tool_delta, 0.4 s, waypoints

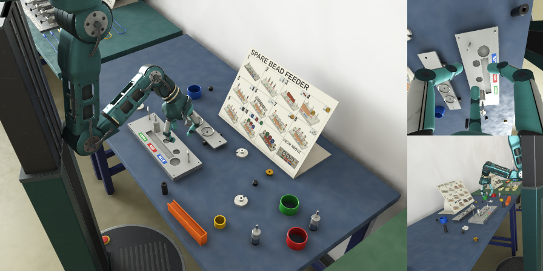R -96 935 1008, -1 100 3, -100 -1 9, 51, tips 0 -34 152, 29 17 152, -29 17 152. Base. Camera 1078, -1 69 73, 100 1 0

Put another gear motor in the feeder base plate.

R614404506501502528499t500501500i500499501m500500500 B500500500
